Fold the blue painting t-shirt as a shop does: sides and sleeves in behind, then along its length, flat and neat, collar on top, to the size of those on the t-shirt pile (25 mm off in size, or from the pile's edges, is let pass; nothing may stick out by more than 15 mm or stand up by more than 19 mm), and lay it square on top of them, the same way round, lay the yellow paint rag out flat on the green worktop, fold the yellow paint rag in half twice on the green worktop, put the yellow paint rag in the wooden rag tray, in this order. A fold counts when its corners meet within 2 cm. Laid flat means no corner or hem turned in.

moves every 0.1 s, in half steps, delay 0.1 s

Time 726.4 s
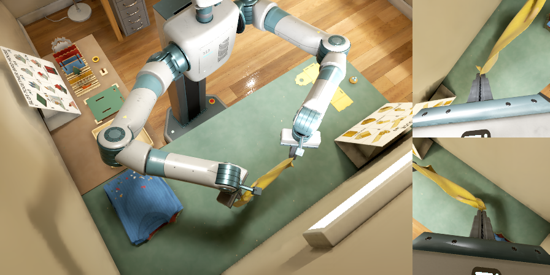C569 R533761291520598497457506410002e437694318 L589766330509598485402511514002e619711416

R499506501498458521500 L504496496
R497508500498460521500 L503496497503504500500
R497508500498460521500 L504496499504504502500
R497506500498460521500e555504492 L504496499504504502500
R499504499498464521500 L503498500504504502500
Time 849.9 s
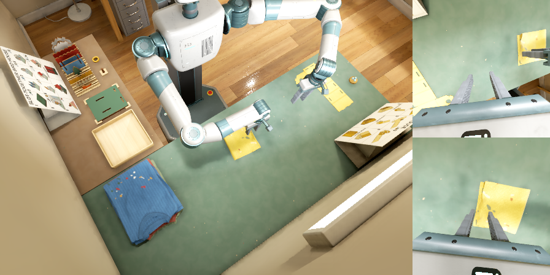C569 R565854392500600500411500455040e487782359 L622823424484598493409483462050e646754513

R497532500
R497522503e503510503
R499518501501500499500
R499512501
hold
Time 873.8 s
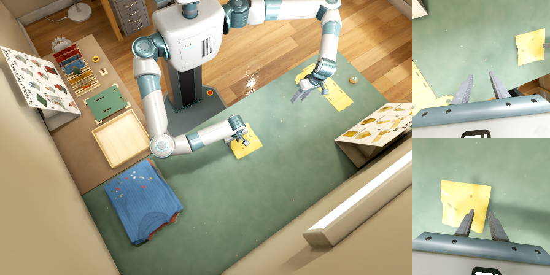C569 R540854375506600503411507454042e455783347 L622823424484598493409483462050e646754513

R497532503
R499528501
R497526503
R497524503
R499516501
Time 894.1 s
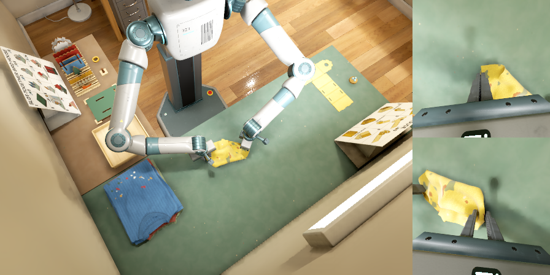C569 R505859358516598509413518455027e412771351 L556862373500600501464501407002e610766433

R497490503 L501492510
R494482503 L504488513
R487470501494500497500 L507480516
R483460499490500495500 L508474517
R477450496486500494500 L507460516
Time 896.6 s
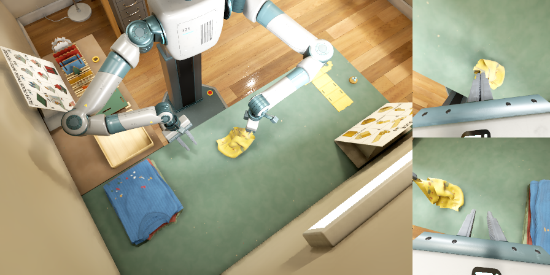C569 R486821360540589477423519440035e376753361 L557820381500600501471501404002e620742437

hold
hold
hold
hold
hold
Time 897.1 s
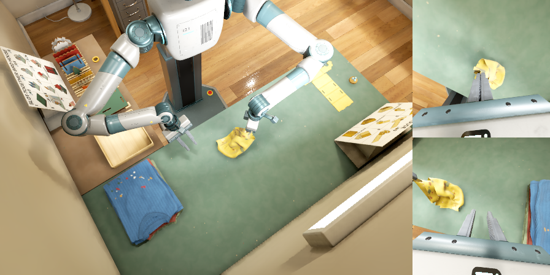C569 R486821360540589477423519440035e376753361 L557821381500600501471501404002e620742437

hold
hold
hold
hold
hold
hold
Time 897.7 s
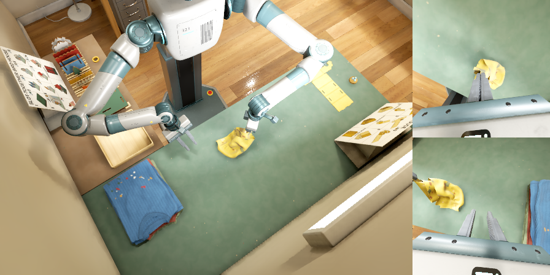C569 R486821360540589477423519440035e376753361 L557821381500600501471501404002e620742437

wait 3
R501498501 L503498500 B499500500
R504498499 L503498497 B497500500
R506498495 L506498495 B495500500
R507496490 L506496492 B494500500
R508496488 L509496489 B493500500
R512498483 L510498485 B491500500
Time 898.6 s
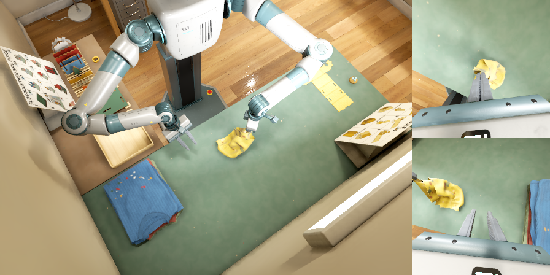C569 R486821360540589477423519440035e376753363 L557820382500600501471501404002e619742439

R513498479 L513500479 B489500500
R515498478 L515498478 B488500500
R514496476 L515498475 B487500500
R516498474 L516498474 B485500500
R519498471 L517498471 B484500500
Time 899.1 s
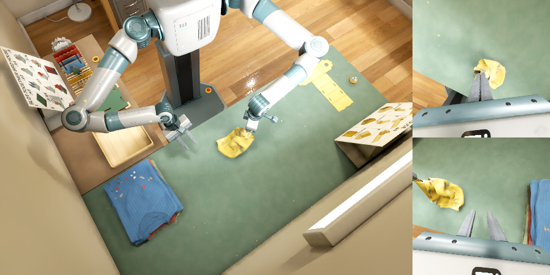C569 R485821360540589477423519440035e375753367 L557820382500600501471501404002e614742443

R519496471 L518498470497500500500 B484500500
R520496468 L520498468 B484500500
R520498465e519494488 L521498467 B484500499
R521498467 L521498467 B484500499
R520498468 L521498467 B484501500
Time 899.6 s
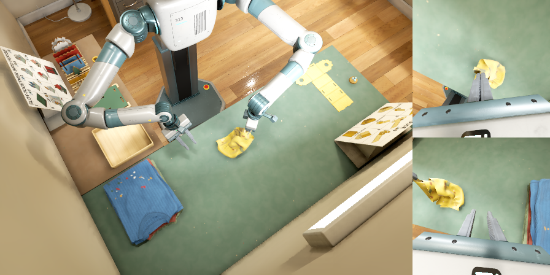C569 R485821360540589477422519440035e374752373 L556820382500600500471500404002e608742449

R520498468 L520498468 B484501500
R520496468 L519498471 B484500500
R519496471 L517498471 B484500500
R517498471 L517498471 B485500500
R515498475 L516498474 B487500500
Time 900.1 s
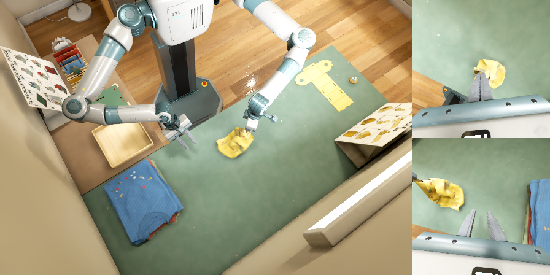C569 R485821361540589477423519440035e374752378 L556821382500600500471500404002e602742454

R514498476 L516498477 B488500500
R515498478 L515498478 B489500500
R513498482 L512498481 B491500500
R510498485 L510498485 B493500500
R508498488 L508498488 B494500500
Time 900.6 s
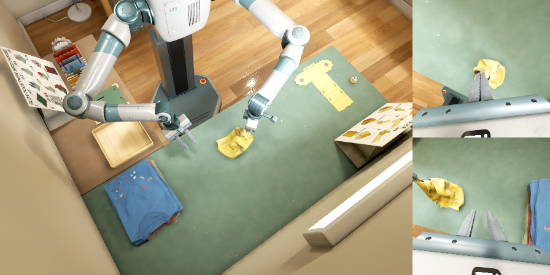C569 R485821361540589477422519440035e374752381 L556820382500600500471500404002e597742456

R506498492 L506498492 B495500500
L504498496
R503496500
hold
hold
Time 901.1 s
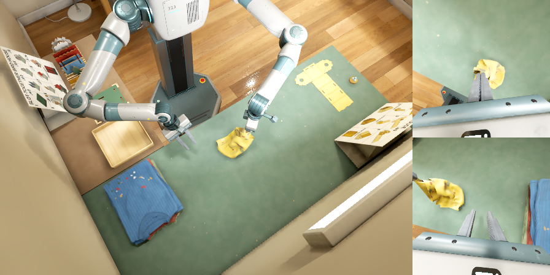C569 R485821360540589477422519440035e374752382 L556820382500600500471500404002e596742457

R500498503
hold
hold
hold
hold
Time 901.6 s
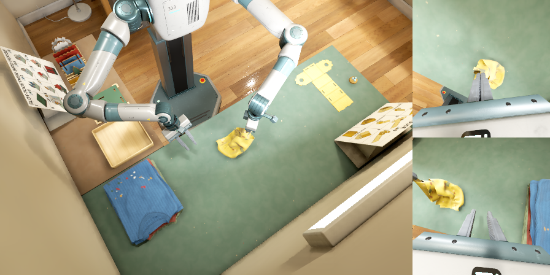C569 R485821360540589477422519440035e374752382 L556821382500600500471500404002e596742457

R501496504 L501490504
R503496506497498500500 L500478506500498500500
R504494507494496497500 L500458506
R507492510492496497500 L501438507500496500500
R508490514489494494500 L500414508500494500500
R511488517486492494500 L500394508500490500500
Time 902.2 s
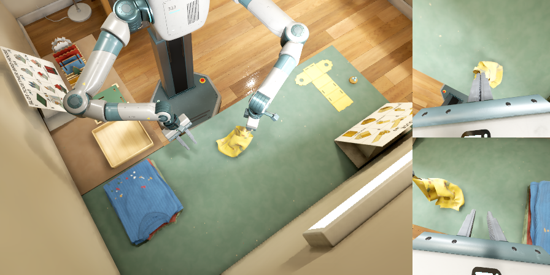C569 R486820361541587475424518438035e374753383 L556813382500600500472500404002e597736457

R511488517485492492500 L500384511501490501500
R514486517485492492500 L498380513501490501500
R514484517485492492500 L498384513500492497500
R515484519485492492500 L497386511499492493500
R515486519483490494500 L497392511499492490500
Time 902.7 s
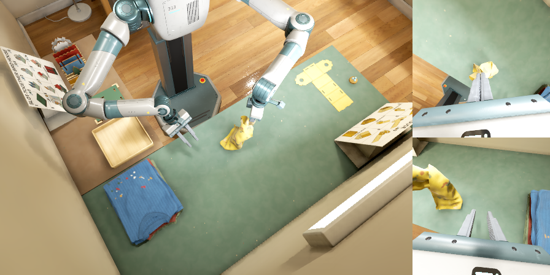C569 R488817364548582468429515432035e372755384 L556789384501600499479500402002e598723458

R515488522483490494500 L497394511499492487500
R516488520485490492500 L498394513499492487500
R516488520486492494500 L498394513499492487500
R514486517486492494500 L498398510499494487500
R512486519486492494500 L497408508499494487500e470424498
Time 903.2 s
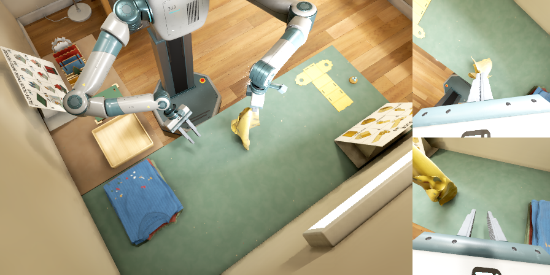C569 R492815368554576463434510425035e371757385 L555766385510600499484500401002e594708458

R509488513489494494500 L497422506498496489500e470422503
R508490512490496495500 L498434504497496491500
R505494509494496497500 L498452504497496494500
R505496506496498498500 L500468503
R504496504
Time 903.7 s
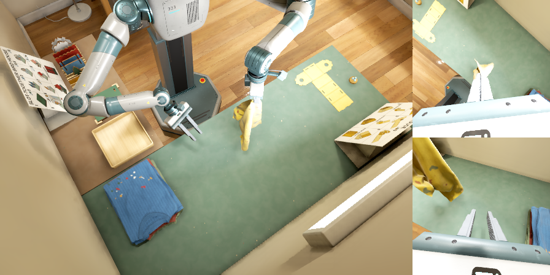C569 R493813370558571460438507422035e371759386 L555752386517599498487500401002e589696459

hold
L501498504
hold
R500498503
hold
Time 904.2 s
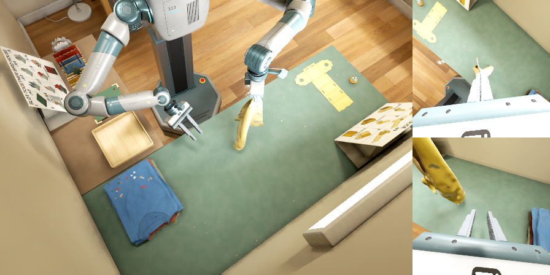C569 R494813370558571459438506422035e371759386 L555751386517599498488500401002e589696459

hold
hold
hold
hold
L501498504
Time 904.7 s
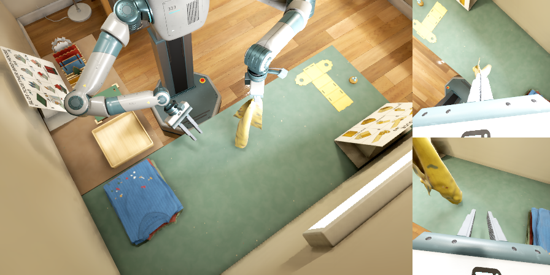C569 R493813370558571459438506422035e371759386 L555751386517599498488500401002e589696459

hold
hold
hold
hold
L501498504
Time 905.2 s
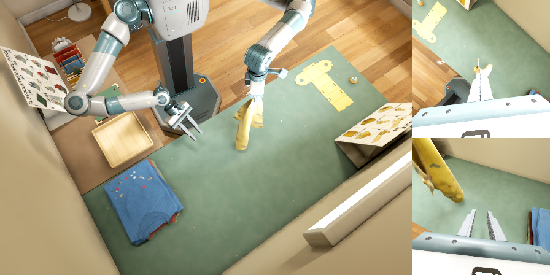C569 R493813370558571459438506422035e371759386 L555751386517599498488500401002e589696459

hold
hold
hold
hold
hold
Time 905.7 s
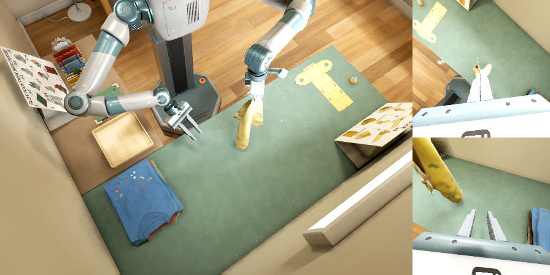C569 R493813370558571459438506422035e371759386 L555751386517599498488500401002e590696459

hold
hold
hold
hold
hold
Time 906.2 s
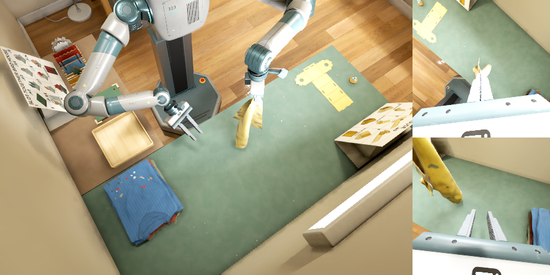C569 R493813370558571459438506422035e371759386 L555751386517599498488500401002e590696459

hold
hold
hold
hold
hold
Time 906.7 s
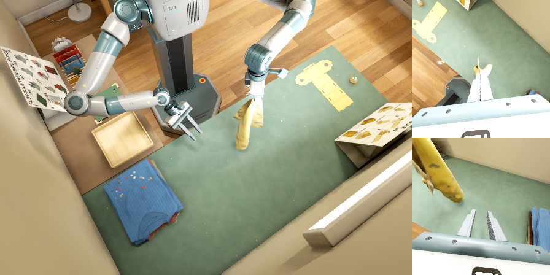C569 R493813370558571459438506422035e371759386 L555751386517599498488500401002e589696459

hold
R504498507497496497500
R508498512496492496504
R515498519495486491500
R523500528491480487500e487508509
R531502539488474481500
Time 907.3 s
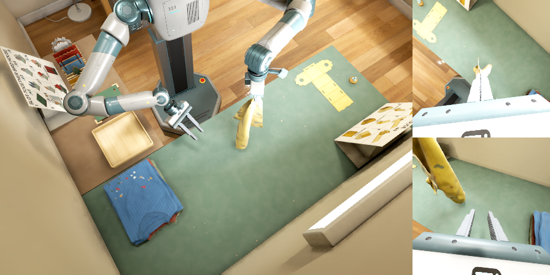C569 R496813372564567462443507418039e369760387 L555751386517599498488500401002e589696459

R538502547484468477500
R542502551482464475500
R543502552482462475505
R552502553485462475500
R559502552487464474496
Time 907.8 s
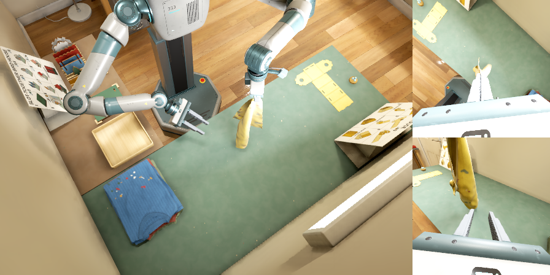C569 R505814382582550473467504406044e366766391 L555751386517599498488500401002e590696459

R568502552490464474500
R572502551492466474500
R576500549494466476500
R576500549495468477500
R568502543495472480500
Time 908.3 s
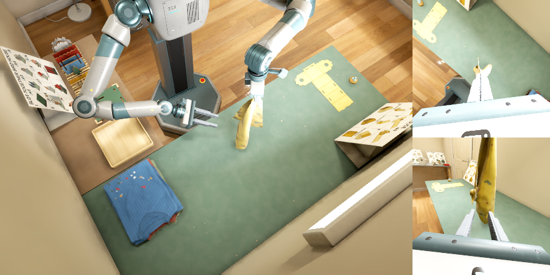C569 R520815392594533494493501400040e374775391 L555751386517599498488500401002e590696459

R555504536498478483500
R537502525498484489500
R523500516499490493500
hold
R505498506
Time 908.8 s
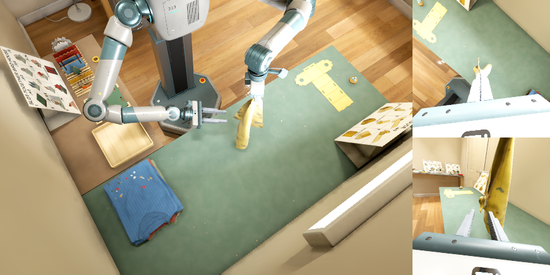C569 R528816397597524505505500400040e380780390 L555751386517599498488500401002e590696459

hold
hold
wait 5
R515502505
R530506505
R541508506
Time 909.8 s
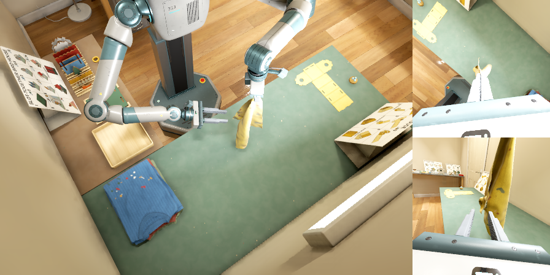C569 R531816397597524505505500400040e383781389 L555751386517599498488500401002e590696459

R542508504
R537506504
R530506502
R524504502
R523504504
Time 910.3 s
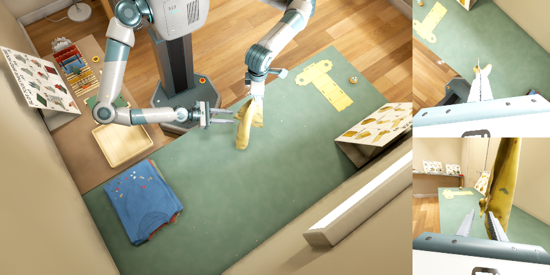C569 R538818397597524505505500400040e390784388 L555751386517599498488500401002e590696459

R521504505
R522504506
R515502505
hold
hold
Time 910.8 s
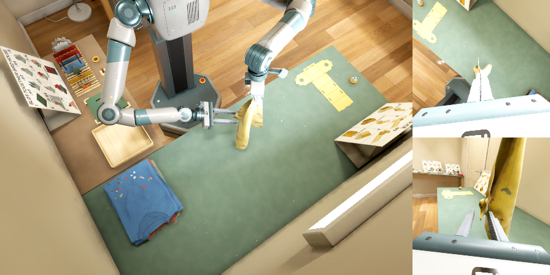C569 R542819398597524505505500400040e394785388 L555751386517599498488500401002e590696459

hold
R500498503499500499490
hold
hold
hold
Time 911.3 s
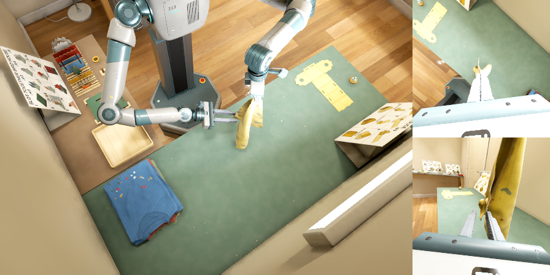C569 R542819398597524505505500400030e394786389 L555751386517599498488500401002e590696459

hold
R500498503500500500490
hold
hold
hold
R500498503500500500490
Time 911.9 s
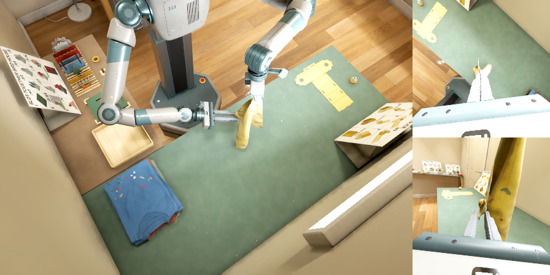C569 R542819398597524505505500400020e394786389 L555751386517599498488500401002e590696459

hold
hold
hold
R500498503500500500495
R500498503500500500495
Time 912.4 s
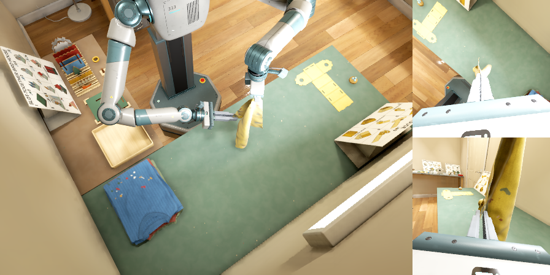C569 R542819398597524505505500400002e393786389 L555751386517599498488500401002e590696459

hold
hold
hold
hold
hold
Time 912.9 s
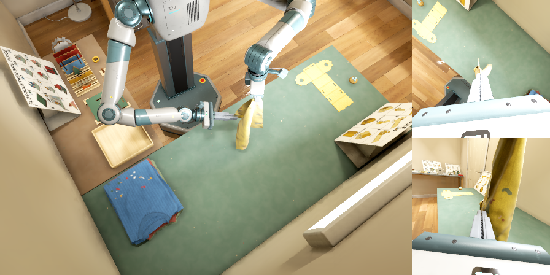C569 R542819398597524505505500400002e393786389 L555751386517599498488500401002e590696459

hold
hold
hold
hold
hold
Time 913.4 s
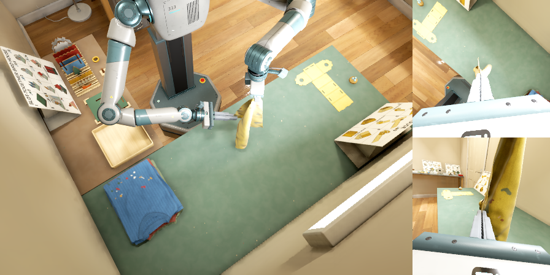C569 R542819398597524505505500400002e393786389 L555751386517599498488500401002e590696459

hold
hold
hold
hold
hold
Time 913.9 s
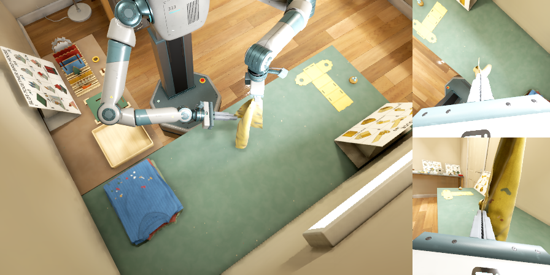C569 R542819398597524505505500400002e393786389 L555751386517599498488500401002e590696459

hold
hold
hold
hold
hold
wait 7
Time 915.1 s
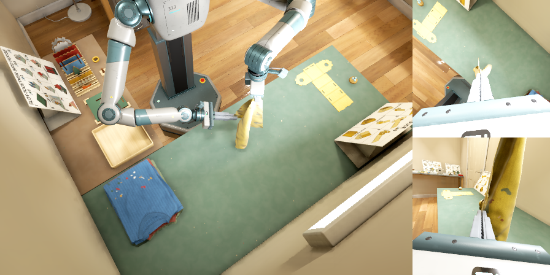C569 R542819398597524505505500400002e393786389 L555751386517599498488500401002e590696459

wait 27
Re501508504
Re500514508
Re500518511
Re501520513
Re500520514
